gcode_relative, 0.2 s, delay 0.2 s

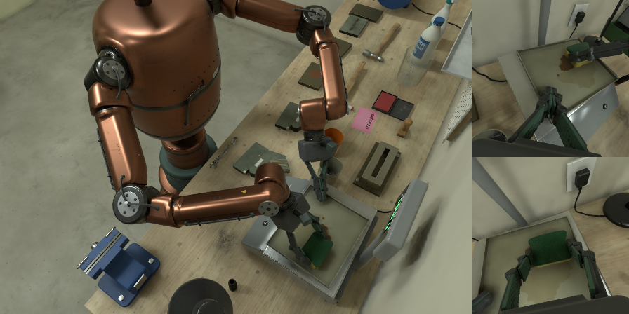R 750 -251 1037, 61 -4 -79, -6 -100 0, 79. L 694 -85 1029, 49 -49 -72, -70 -72 1, 0. Camera 777 -617 1979, -34 44 -83, 83 56 -4

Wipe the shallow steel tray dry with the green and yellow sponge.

T1 G91 G1 X-0.4 Y22.5 Z0.3 A0.0 B0.0 C0.0 S76.7
T2 G91 G1 X0.0 Y0.1 Z0.0
